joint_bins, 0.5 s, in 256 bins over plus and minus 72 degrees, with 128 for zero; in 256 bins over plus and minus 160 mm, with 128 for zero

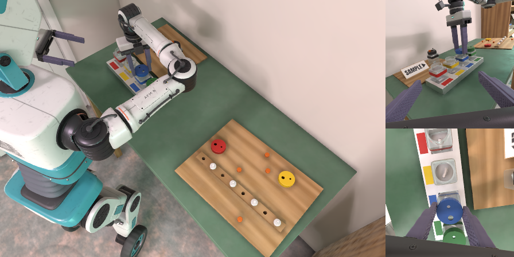R joints 92 25 -85 90 -88 95 -163, 481 -88 105, 0 0 -100, 75 -66 0, 56. L joints 41 81 -64 107 -10 43 -106, 444 202 118, 33 -92 -21, -94 -33 0, 128. Torso joints 347. Base. Camera -199 -640 996, 48 23 -84, 43 -90 0

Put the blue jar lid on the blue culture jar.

127 128 127 128 127 127 128 107 128 128 128 128 128 128 128 255 128 128 128 128
